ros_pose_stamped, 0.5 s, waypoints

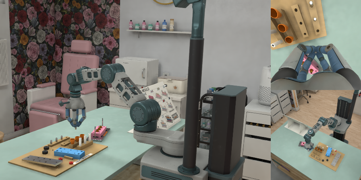R 713 -62 938, 0 -1 -100, 53 -85 1, 4, tips 0 -11 158, 11 0 157, 0 13 158, -13 0 157. Base. Camera -502 1385 1522, 49 -85 -20, -86 -50 3
pose: {position: {x: 0.7132, y: -0.0615, z: 0.9384}, orientation: {x: 0.962, y: 0.274, z: 0.002, w: 0.003}}
gripper: {position: 0.0045}
thumb: {thumb_x: 0.0000, thumb_y: -0.0110, thumb_z: 0.1576}
index: {index_x: 0.0106, index_y: 0.0000, index_z: 0.1572}
middle: {middle_x: 0.0000, middle_y: 0.0125, middle_z: 0.1578}
ring: {ring_x: -0.0134, ring_y: 0.0000, ring_z: 0.1573}
base: {forward: 0.0000, left: 0.0000, turn_left: 0.000}

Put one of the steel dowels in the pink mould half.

pose: {position: {x: 0.6673, y: -0.1763, z: 0.9495}, orientation: {x: 0.966, y: 0.259, z: 0.002, w: 0.001}}
gripper: {position: 0.0000}
thumb: {thumb_x: 0.0000, thumb_y: -0.0014, thumb_z: 0.1525}
index: {index_x: -0.0024, index_y: 0.0000, index_z: 0.1492}
middle: {middle_x: -0.0010, middle_y: -0.0026, middle_z: 0.1487}
ring: {ring_x: 0.0005, ring_y: 0.0000, ring_z: 0.1493}
